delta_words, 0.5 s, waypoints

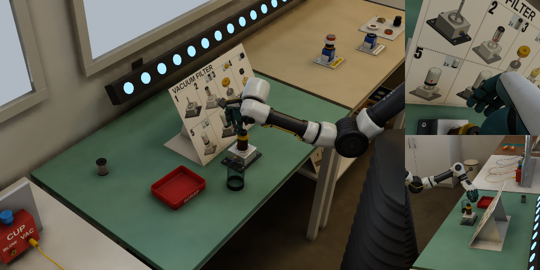R 107 1006 1317, 1 100 -2, -39 2 92, 40, tips 15 20 125, 21 74 126, 4 74 125, -12 75 121, -28 77 109. Base. Camera 1161, 0 62 78, 100 0 0

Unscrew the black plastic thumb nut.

R right 27 up 10 away 8 tipaway 1 cw 43 open 1t500500500i500500499m500500500r500500500l500500500 B500500500
